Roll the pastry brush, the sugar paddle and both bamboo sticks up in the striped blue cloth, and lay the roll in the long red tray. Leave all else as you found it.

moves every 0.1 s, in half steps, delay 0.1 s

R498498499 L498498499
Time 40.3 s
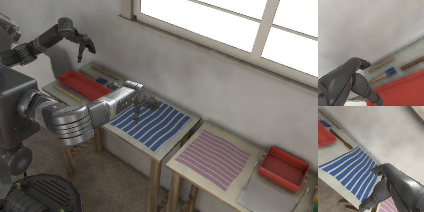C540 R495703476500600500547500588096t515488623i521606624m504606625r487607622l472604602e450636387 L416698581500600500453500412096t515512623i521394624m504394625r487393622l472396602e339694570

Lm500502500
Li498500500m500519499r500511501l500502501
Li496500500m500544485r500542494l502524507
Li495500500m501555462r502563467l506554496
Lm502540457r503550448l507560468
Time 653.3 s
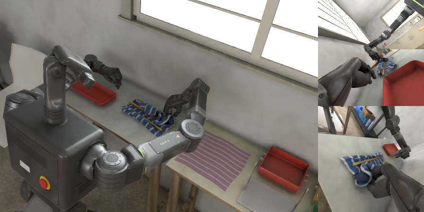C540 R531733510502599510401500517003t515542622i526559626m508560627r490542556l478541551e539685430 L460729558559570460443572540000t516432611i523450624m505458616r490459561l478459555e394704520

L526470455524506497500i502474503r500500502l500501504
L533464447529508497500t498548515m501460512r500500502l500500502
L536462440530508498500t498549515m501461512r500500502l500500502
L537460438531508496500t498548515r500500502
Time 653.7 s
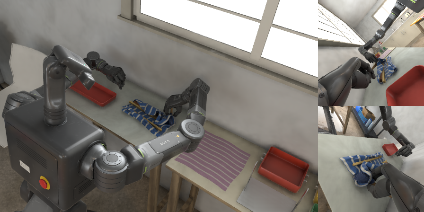C540 R531733510502599510402500517003t515542622i526559626m508560627r490542556l478541551e539685430 L465724550558576470445564554000t517434609i522451620m505458612r490459564l479461559e386711518

L539460439531508496500t498547515m501460513
L538462441533508497500t498548515m501463512
L536470440533508497500t499543513i502473506m501473507
L536478440531508496500t500521502i499488500m501493501
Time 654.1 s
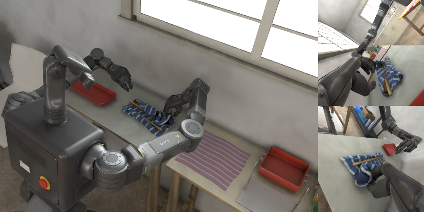C540 R531733510502599510402500517003t515542622i526559626m508560627r490542556l478541551e539685430 L473717540558580484449551570035t515474623i525427626m506422624r490459566l479461560e383713516

L538488436529508497500
L538494436526508498500
L537498434524506497500
L537502434524506497500
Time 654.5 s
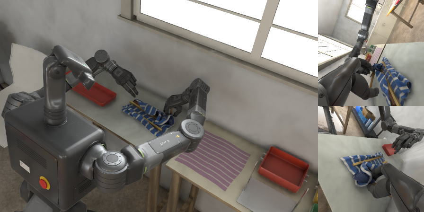C540 R531733510502599510402500517003t515542622i526559626m508560627r490542556l478541551e539685430 L481715528558581497453536581055t514488624i524418625m506418625r490459566l479461560e384715516

L537506431524506497500
L537508434523506499500
L538508432524506497500
L540508433524506497500
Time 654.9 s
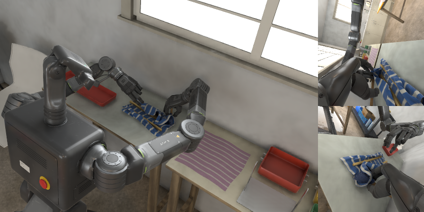C540 R531733510502599510402500517003t515542622i526559626m508560627r490542556l478541551e538685430 L489717516559580508457523587056t514488624i524418625m506418625r490459566l479461560e387717514

L537508431524508497500
L533508434523508499500
L532510435523506499500
L535514442522506498500
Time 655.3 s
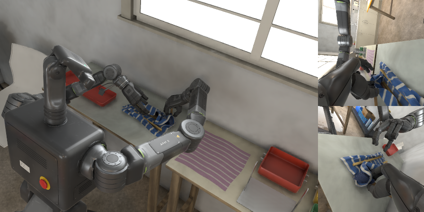C540 R531733510502599510402500517003t515542622i526559626m508560627r490542556l478541551e538685430 L496719503561577518462508592056t514488624i524418625m506418625r490459566l479461560e392718513

L540520458515504497500
L540526476508502498500
L536528492503500499500
L528524499
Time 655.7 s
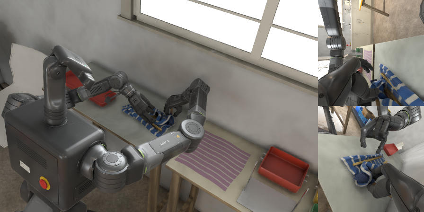C540 R532733510502599510402500517003t515542622i526559626m508560627r490542556l478541551e538685430 L504724496562574524464500593056t514488624i524418625m506418625r490459566l479461560e399719511

L520518501
L513510500
hold
hold
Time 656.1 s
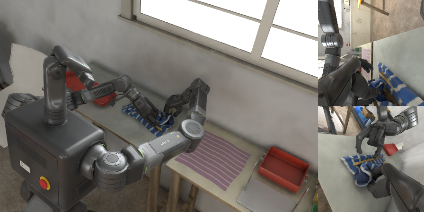C540 R531733510502599510401500517003t515542622i526559626m508560627r490542556l478541551e539685430 L508727497562575524464500593056t514488624i524418625m506418625r490459566l479461560e402720510

L498498499
hold
hold
hold
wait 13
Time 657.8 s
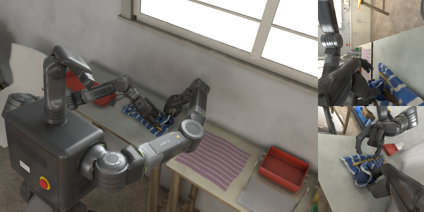C540 R531733510502599510402500517003t515542622i526559626m508560627r490542556l478541551e539685430 L508727497562575524464500593056t514488624i524418625m506418625r490459566l479461560e402721510

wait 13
L500500500
L504502502
L507502504
L509502505
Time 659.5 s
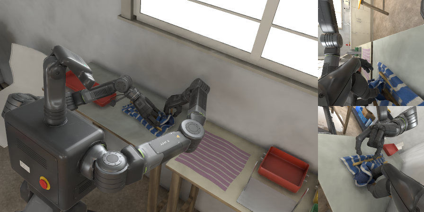C540 R531733510502599510402500517003t515542622i526559626m508560627r490542556l478541551e538685430 L509728497562575524464500593056t514488624i524418625m506418625r490459566l479461560e403721510

L507502504
L507504504
L509504505
L509502505
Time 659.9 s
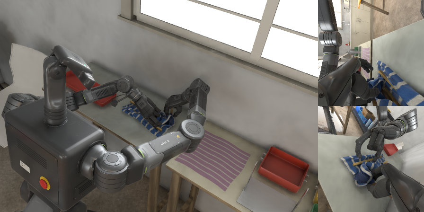C540 R531733510502599510402500517003t515542622i526559626m508560627r490542556l478541551e539685430 L511729498562575524464500593056t514488624i524418625m506418625r490459566l479461560e404720509

L509504505
L507504504
L507506504500502500500
L507504504
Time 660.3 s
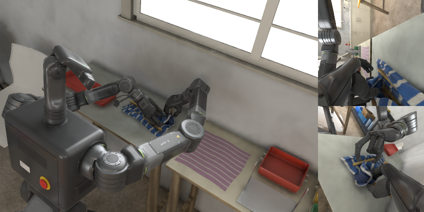C540 R532733510502599510402500517003t515542622i526559626m508560627r490542556l478541551e539685430 L513730499562575524464500593056t514488624i524418625m506418625r490459566l479461560e406720509

L508506502
L508504502
L508506502
L508506502
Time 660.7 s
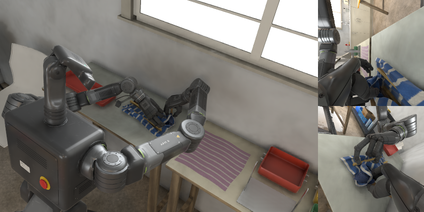C540 R532733510502599510402500517003t515542622i526559626m508560627r490542556l478541551e539685430 L515732500562575523465500593056t514488624i524418625m506418625r490459566l479461560e407720508

L507506499
L507506499
L507506499
L504504500
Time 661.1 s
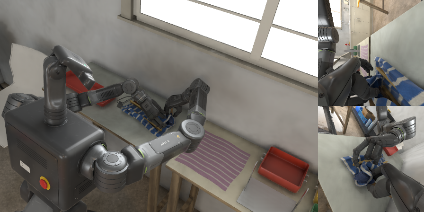C540 R532733510502599510402500517003t515542622i526559626m508560627r490542556l478541551e539685430 L517733501562575524464500593056t514488624i524418625m506418625r490459566l479461560e408721508

L503504499
hold
L500500500
hold
